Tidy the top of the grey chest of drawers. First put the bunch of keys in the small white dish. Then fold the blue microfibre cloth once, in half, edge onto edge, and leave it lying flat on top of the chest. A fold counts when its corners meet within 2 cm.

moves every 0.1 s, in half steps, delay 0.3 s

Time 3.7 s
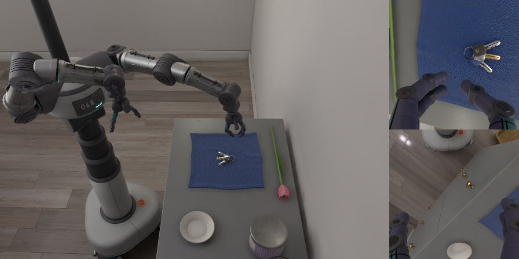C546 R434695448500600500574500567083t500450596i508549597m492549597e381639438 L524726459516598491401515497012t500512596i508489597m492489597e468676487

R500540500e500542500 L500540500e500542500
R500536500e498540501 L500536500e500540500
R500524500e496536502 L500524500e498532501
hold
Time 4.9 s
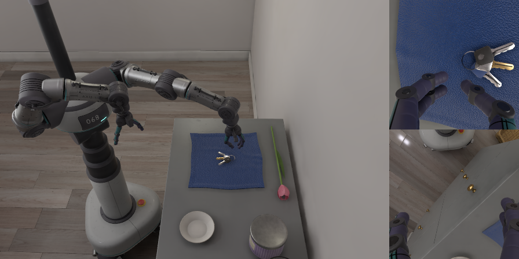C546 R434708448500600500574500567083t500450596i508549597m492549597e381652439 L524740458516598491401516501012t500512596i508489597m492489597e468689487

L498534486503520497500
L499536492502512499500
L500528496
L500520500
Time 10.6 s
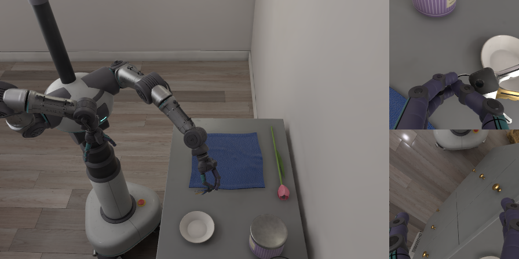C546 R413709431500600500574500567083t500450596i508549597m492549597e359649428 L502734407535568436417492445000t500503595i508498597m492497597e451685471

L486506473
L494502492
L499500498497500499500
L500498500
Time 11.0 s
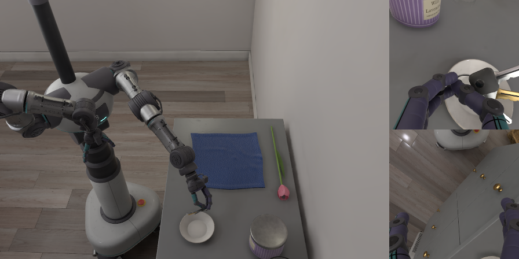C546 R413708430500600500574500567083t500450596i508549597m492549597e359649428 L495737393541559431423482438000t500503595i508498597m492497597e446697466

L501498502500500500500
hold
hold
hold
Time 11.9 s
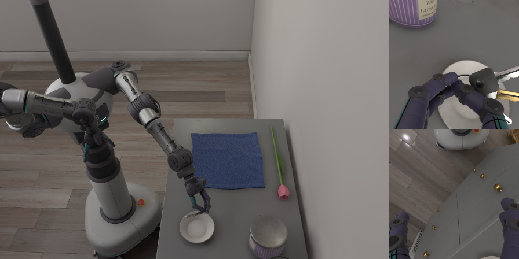C546 R413708430500600500574500567083t500450596i508549597m492549597e359649428 L495738393542558430423481439000t500503595i508498597m492497597e446698466

L496524495
L499518498
hold
L500502500
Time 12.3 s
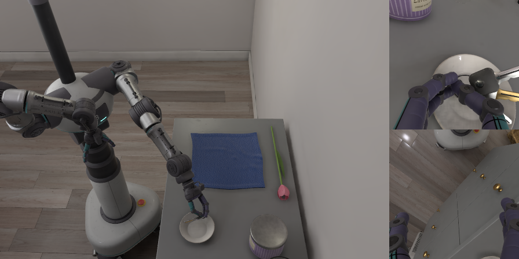C546 R413708430500600500574500567083t500450596i508549597m492549597e359649428 L494744391542556428422481440000t500503595i508498597m492497597e447704466

hold
hold
Lt500485491i500513493m500514493
Lt500495497i500505498m500505498
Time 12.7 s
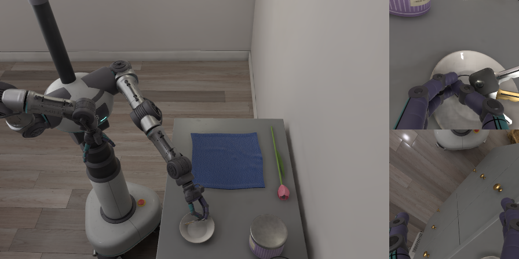C546 R413708430500600500574500567083t500450596i508549597m492549597e359649428 L494744391542556428422481440000t500503595i508498597m492497597e447706467

Lt500501500i500499500m500499500
hold
Li500499500
Lt500500499m500500499
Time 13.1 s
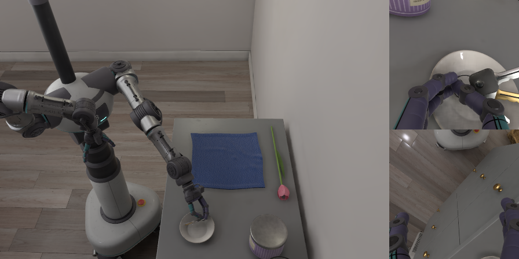C546 R413708430500600500574500567083t500450596i508549597m492549597e359649428 L494744391542556428422481440000t500504596i508497597m492496598e447706467

Lt500502499i500497499m500498499
Lt500507499i500492499m500493499
Lt500510500i500492500m500491499
Lt500506501i500494500m500494500
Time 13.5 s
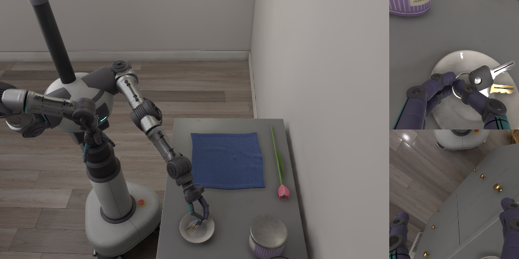C546 R413708430500600500574500567083t500450596i508549597m492549597e359649428 L494744391542556428422481440000t500506596i508495597m492494597e447706467

Lm500496500
hold
Lm500497501
hold
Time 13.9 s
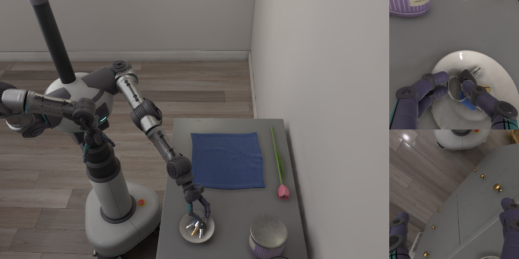C546 R413708430500600500574500567083t500450596i508549597m492549597e359649428 L494744391542556428422481440014t500514596i508488597m492489596e447706467

hold
hold
L502498504
L499490512
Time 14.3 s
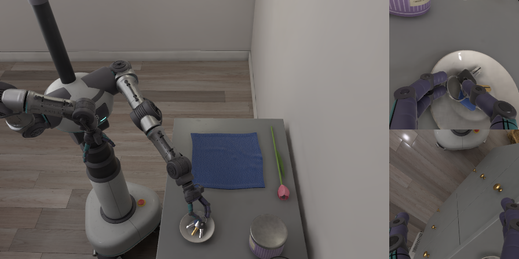C546 R413708430500600500574500567083t500450596i508549597m492549597e359649428 L494744391542556428422481440014t500513596i508488597m492488597e447706467

L493478518500498500500
L487466519
L484458518m500501500
L488462516500502500500
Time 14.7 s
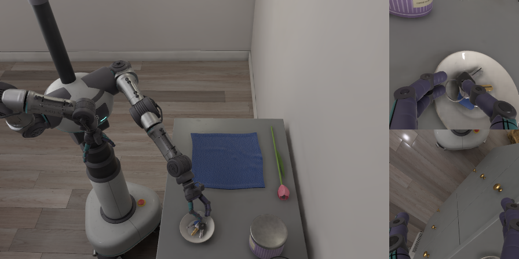C546 R413708430500600500574500567083t500450596i508549597m492549597e359649428 L494742393542556429423481439015t500513596i508488597m492486597e447697467

L491472510
L498484505
hold
hold
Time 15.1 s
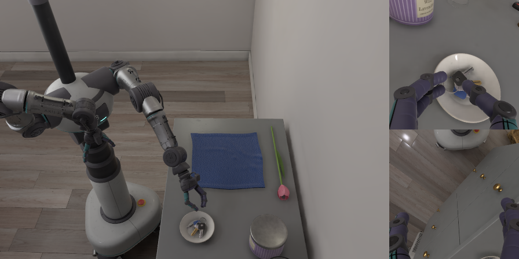C546 R413708431500600500574500567083t500450596i508549597m492549597e359649428 L491734396542556428422481440015t500513596i508488597m492487597e449685470

hold
L498500501
L499500503502502499500t500502500i500498500m500499500
L499500513512508501500t500505500i500495500m500495500
L498500525523516503500t500506500i500493500m500493500
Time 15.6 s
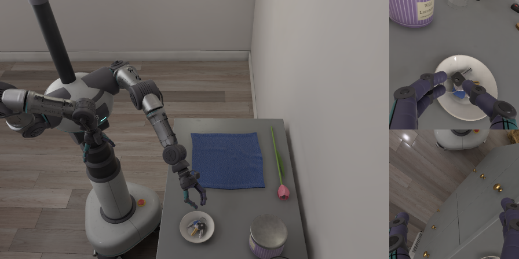C546 R413708430500600500574500567083t500450596i508549597m492549597e359649428 L491734396542556428422481440015t500513596i508488597m492487597e449684470

L495500537533524505500t500505500
L496500545540528506500m500497500e487482499
L495500548544530506500e488490499
L495502548544532505500e498496501
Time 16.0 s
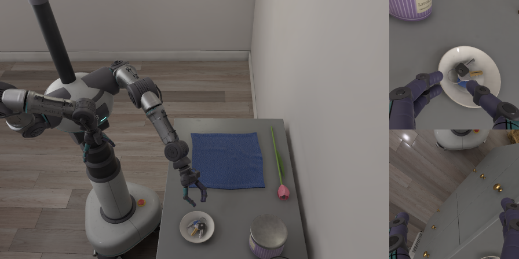C546 R413708430500600500574500567083t500450596i508549597m492549597e359649428 L490735401533567434416488447025t500519596i508482597m492482597e447681470

L495506548544532506500
L495510548544530506500
L495514548544530506500
L494518546543532507500
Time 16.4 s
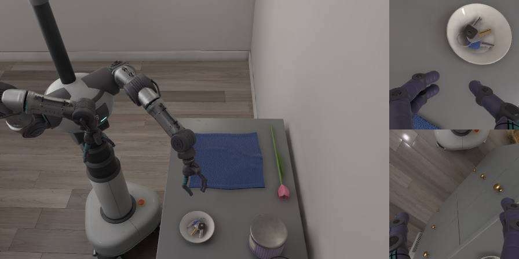C546 R413708431500600500574500567083t500450596i508549597m492549597e359649428 L489736412516587453406499466028t500520596i508481597m492481597e446680470

L494520546543532507500
L494520546542530505500
L494516536535524504500
L495510524523516503500
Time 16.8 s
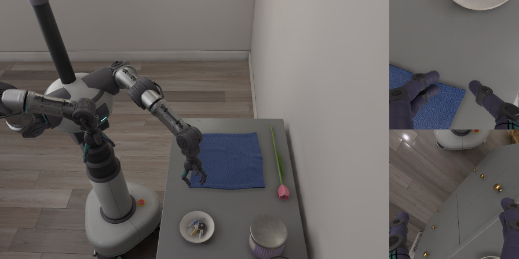C546 R413708430500600500574500567083t500450596i508549597m492549597e359649428 L488740422504598481401502489028t500520596i508481597m492481597e449685470

L498506514512508501500
hold
L500500500
hold
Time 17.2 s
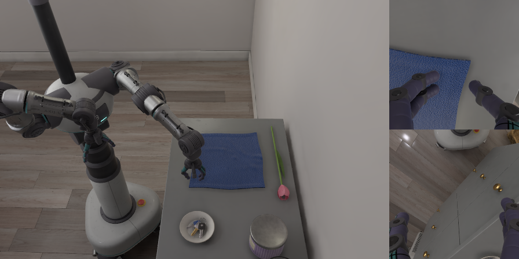C546 R413708430500600500574500567083t500450596i508549597m492549597e359649428 L487742428500600499400500502028t500520596i508481597m492481597e450689470

L500498500500500500500
L500500500
L501510497503498501500
L503520497504494500500
L505528498504494500500
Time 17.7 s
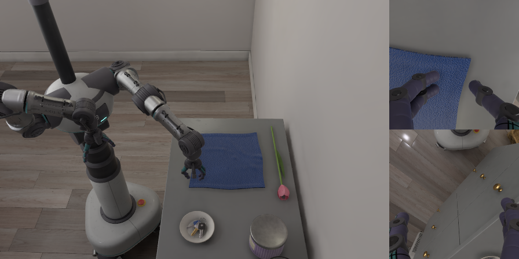C546 R413708430500600500574500567083t500450596i508549597m492549597e359649428 L487742428500600500400500502028t500520596i508481597m492481597e451690470

L504532498504496498500
L500528500502498499500
L498520501
hold
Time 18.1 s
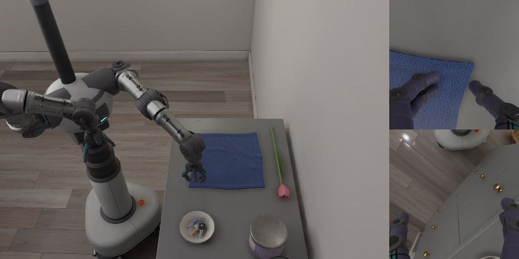C546 R413708430500600500574500567083t500450596i508549597m492549597e359649428 L488747428500600503400500499028t500520596i508481597m492481597e454700471

hold
hold
Lt500498500i500501500m500502500
L501502502t500495500i500505500m500505500
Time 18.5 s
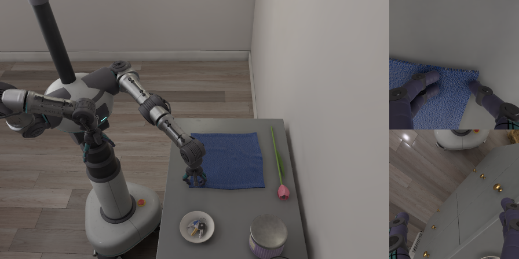C546 R413708430500600500574500567083t500450596i508549597m492549597e359649428 L487750428500600503400500498028t500520596i508481596m492481597e454703471

hold
Lt500495500m500506500
L498502501t500495500i500504500m500506500
L498504501t500495500i500504501m500506500
Lt500495500i500504501m500506500
L500502500t500495500i500504500m500506500
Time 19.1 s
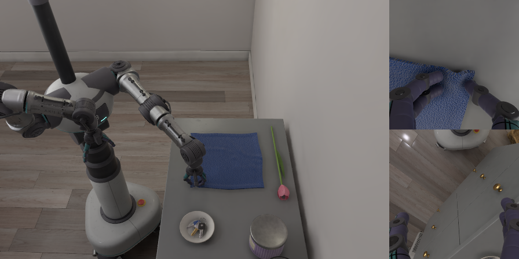C546 R413708431500600500574500567083t500450596i508549597m492549597e359649428 L488750428500600503400500498018t500515596i508485596m492486597e454702471

Lt500495500i500505500m500506500
Lt500495500i500505500m500506500
Lt500495500i500505500m500507499
Lt500494500i500505500m500507499
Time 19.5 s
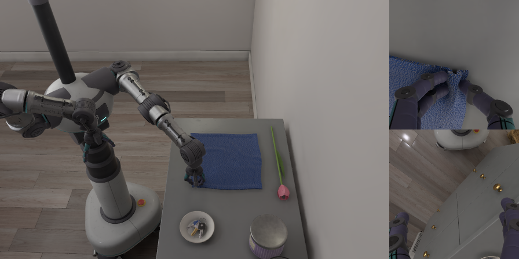C546 R413708431500600500574500567083t500450596i508549597m492549597e359649428 L487750428500600503400500498008t500509596i508489597m492491597e454702471

Lt500493500i500506500m500508499
Lt500498499i500507500m500504499
Li500508499
L500504500i500509498
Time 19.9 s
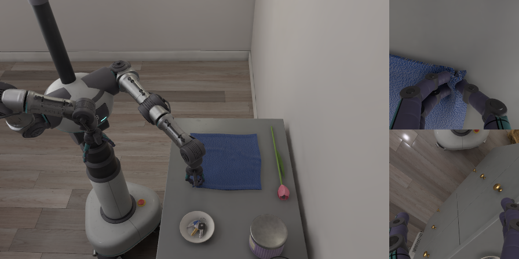C546 R413708431500600500574500567083t500450596i508549597m492549597e359649428 L487750428500600503400501498003t500507597i508492598m492493598e454702471

Lt500488495i500509496m500511496
Lt500476485i500517489m500520489
Lt500468474i500525482m500527481
Lt500467470i500527480m500529478
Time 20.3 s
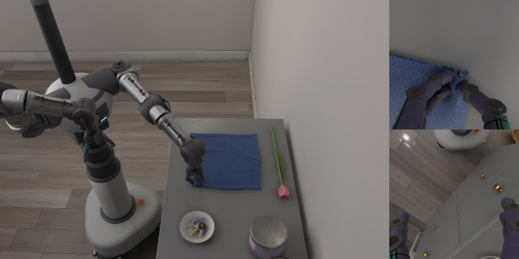C546 R413708431500600500574500567083t500450596i508549597m492549597e359649428 L488750428501600503400501498003t500508597i508495598m492494598e454702471

Lt500468471m500528479
hold
hold
hold
hold
Lt500469472
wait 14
Li500526481
hold
hold
hold
hold
hold
Lm500528480
hold
hold
hold
hold
hold
hold
hold
hold
hold
hold
hold
L502490504495500502500
L500480515490500502500
L499472522488500499500
L501460532482502499500
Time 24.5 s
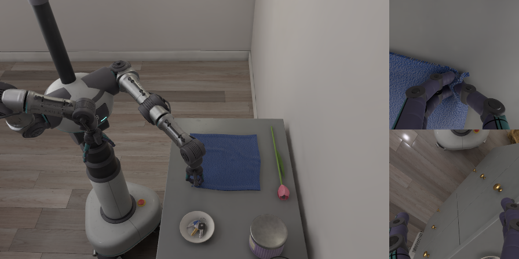C546 R413708431500600500574500567083t500450596i508549597m492549597e359649428 L488750428500600503400500498000t500505596i508496597m492495598e453699470

L507446545472502501500
L512440556468502501500
L512440560466502502500
L513444564464502503500
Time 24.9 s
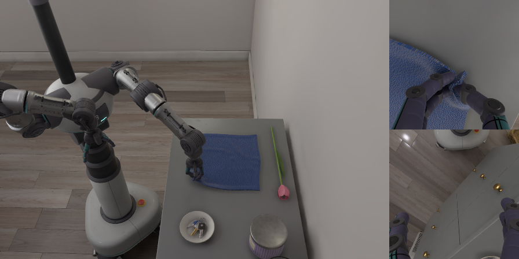C546 R413708430500600500574500567083t500450596i508549597m492549597e359649428 L488743433500600491400500499000t500504596i508496597m492495598e449677473

L514448566461502502500
L515460572459502501500
L514472579455502503500
L511486583451504502500
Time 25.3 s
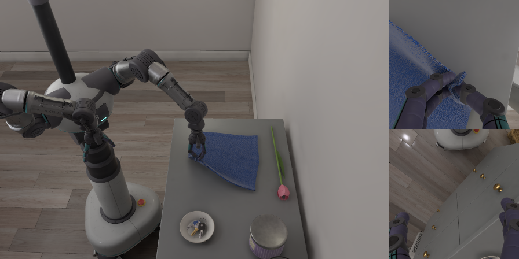C546 R413708430500600500574500567083t500450596i508549597m492549597e359649428 L491730446499593465400499500000t500504596i508496597m492495598e453660491

L509502584451504502500
L505520581451504502500
L502534578451504502500
L498548569454502501500e519592612
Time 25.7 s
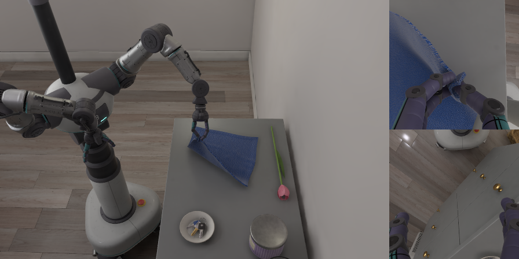C546 R413708431500600500574500567083t500450596i508549597m492549597e359649428 L494725462497576435400498503000t500504596i508495597m492495598e463659523

L494560560459502501500e512586576
L491556543470502500500e508566542
L492542530480502500500e505546522
L494524516489502500500e504526509
